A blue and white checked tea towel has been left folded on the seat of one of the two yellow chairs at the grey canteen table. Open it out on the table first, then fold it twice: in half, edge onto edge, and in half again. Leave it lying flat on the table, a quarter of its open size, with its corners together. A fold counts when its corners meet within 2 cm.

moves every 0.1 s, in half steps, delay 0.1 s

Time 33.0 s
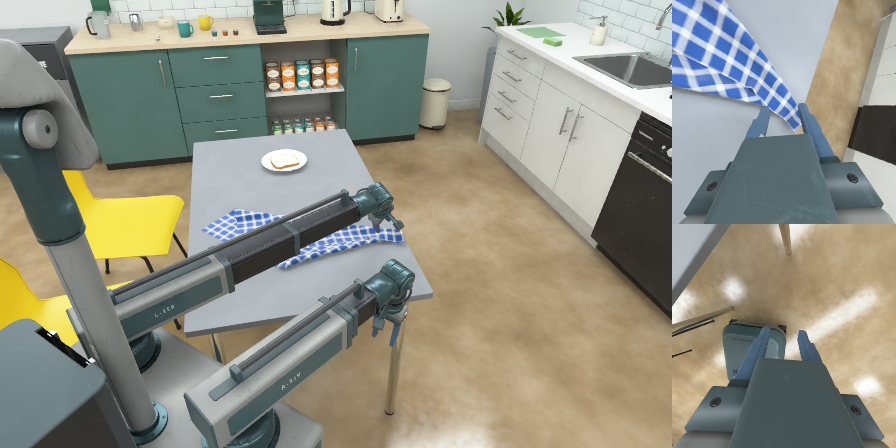C537 R529755453494599511584511446041e515692429 L536744567515582555570452553042e510692516

R480492515514500507500 L401498511505532522500
R477490518512500508500 L401500511503532523500
R474490522510500509500 L401500511503532523500
R473490522508500510500 L400500510502532521500
R471490523507498510500 L400500510502532521500
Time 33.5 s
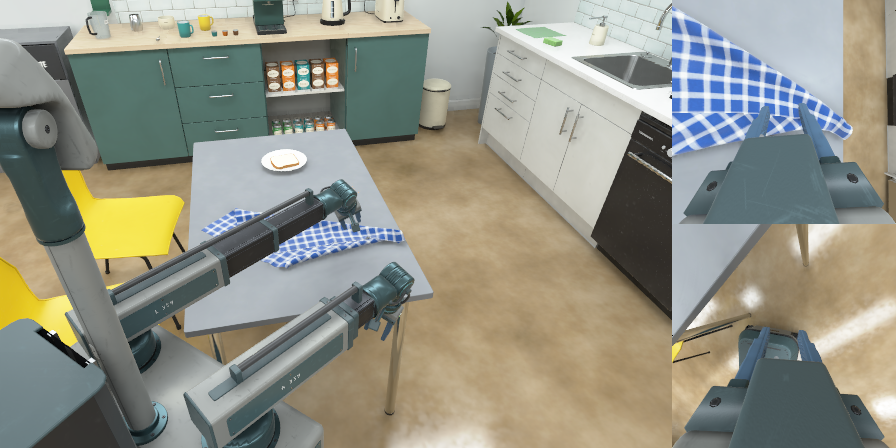C537 R523753458487597522582523448041e514692427 L509745570514583554591467527042e485692518

R467492525506498508500 L401500511502532521500
R464492528507500506500 L401502511502532521500
R464492528506500504500 L403502511502532521500
R463494531 L402502509500532522500
R461496532503500501500 L400502510500534522500
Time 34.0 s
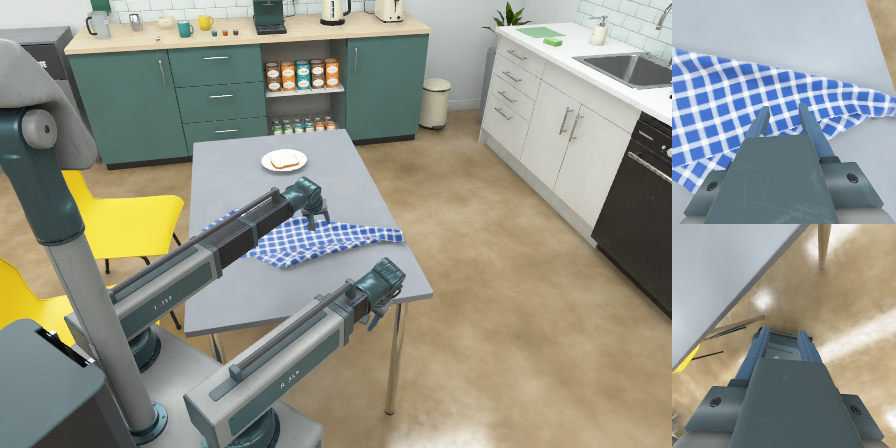C537 R515752465481595526581530450041e510692430 L486746573514585551599483501042e462692521

R459496532503500501500 L401502511502534521500
R459496532 L403502511502534521500
R454498539502500499500 L403504511500534520500
R447498544500500496500 L402506509497534519500
R437498552501500493500 L402506509496534517500
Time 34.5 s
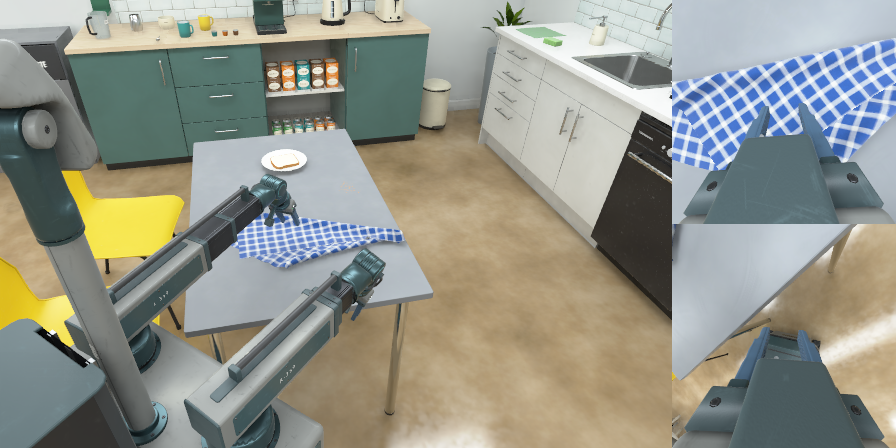C537 R503752475481594528581531450041e502692436 L457748576513588547594503467042e439692524

R431498557502500490500 L404506510494534516500
R424502562500502489500 L404508510492534512500
R421502566498502490500 L408510508489536511500
R418502569496500491500 L412510509489534509500
R418502569497500493500 L417508509489532509500
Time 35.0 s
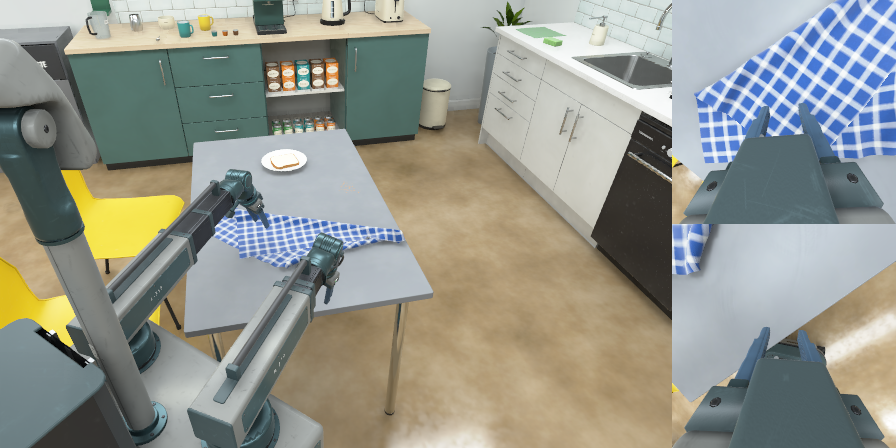C537 R483753492490596526583523449041e484692450 L431750579516592535578510438042e417692531

R418502569495500493500 L421508509490530508500
R420502568495500493500 L425506508491530510500
R418502569493500494500 L429506506489528511500
R418500569491500495500 L431504505489526511500
R418500569491500495500 L433504506489526511500
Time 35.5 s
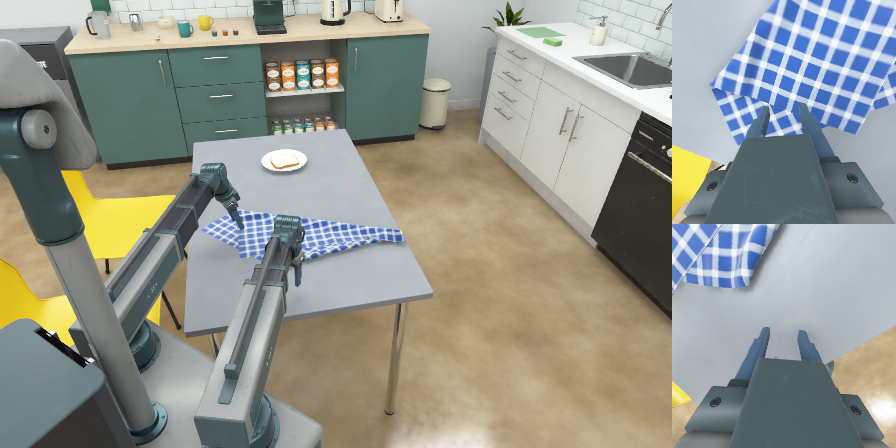C537 R461754511497598521584514448041e463692470 L411753581516596521557509418042e399692541

R418500567491500495500 L435504506491526510500
R418502567490500498500 L436502507491526510500
R420500568489500500500 L437502505492524512500
R420500568489500500500 L437500505490524513500
R418500569489500500500 L439500504490524513500
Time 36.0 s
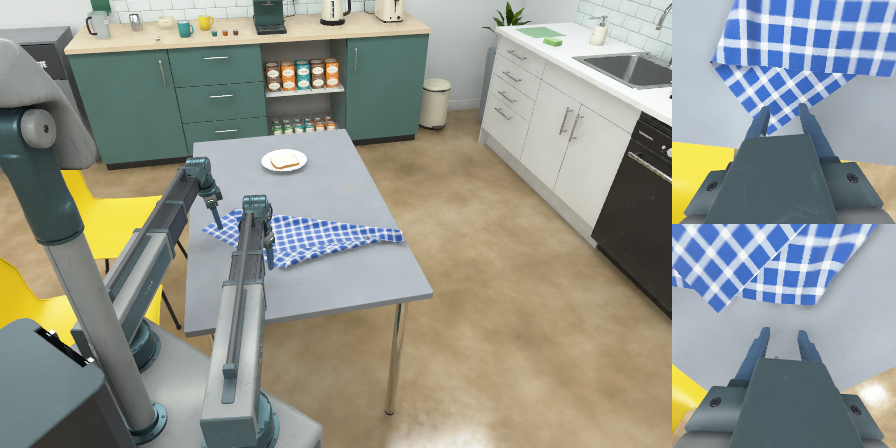C537 R439755529500599511585506447041e443692495 L393755583509599510535506407042e388692551

R418498569487500501500 L440498506492524512500
R421498566487500501500 L443498504492522512500
R436498553492500501500 L453496502493518509500
R453496537494500500500 L468496502496512506500
R477496518 L482496499497506503500
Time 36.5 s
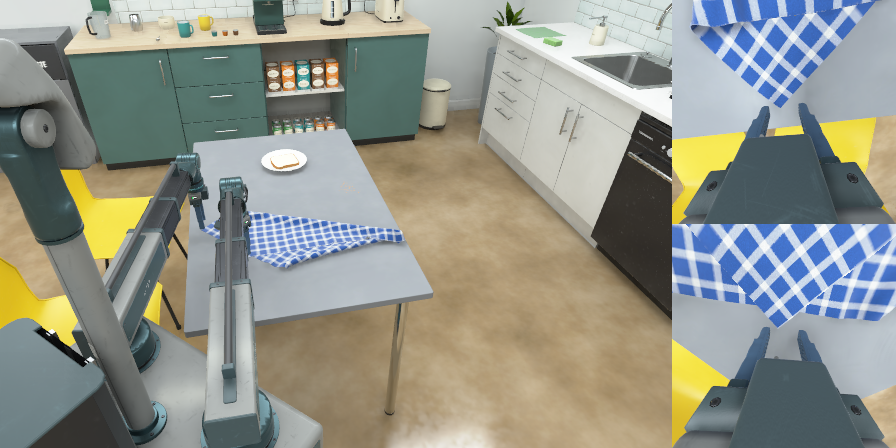C537 R419755546500600501584500447041e425692520 L379755584501600501516501401042e379692558

R493496505
R501496497
hold
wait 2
R507496501 L507496506
R512496502 L512496512
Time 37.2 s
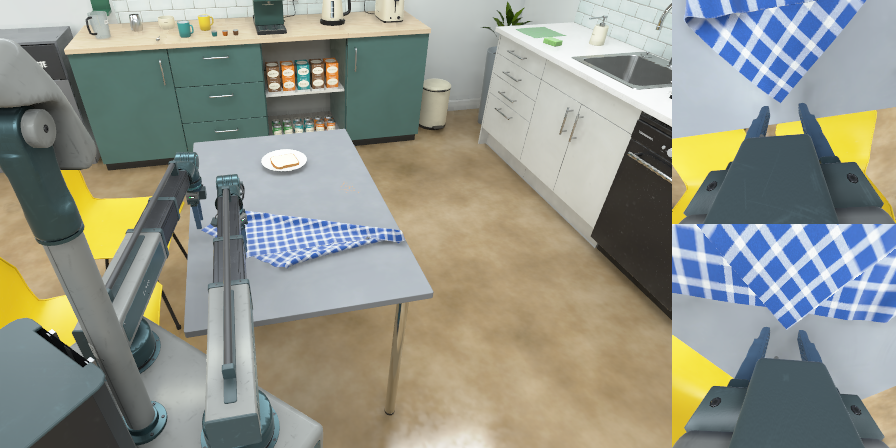C537 R417755548500600500585500447041e422692523 L377755584500600500515500401042e378692559

R509496501
L503496501
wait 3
R499498498
R501506497e501510502 L501506497e502510499
R501522497e501526502 L501520497e502526499
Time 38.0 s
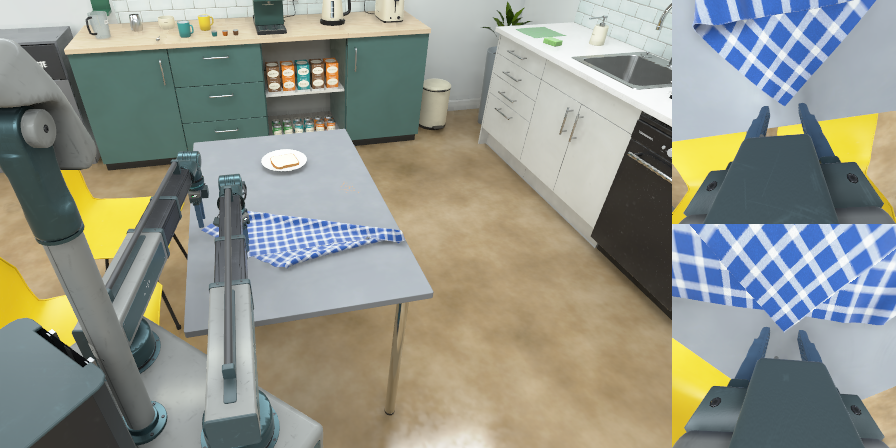C537 R419755548500600500585500447041e424692524 L379755586500600500515500401042e379692561

R500534500e501536502 L501532497e500536500
R500532500e501536502 L499532498500498500500e500536500
R499520498e500524500 L499520498e500524500
hold
L501494497
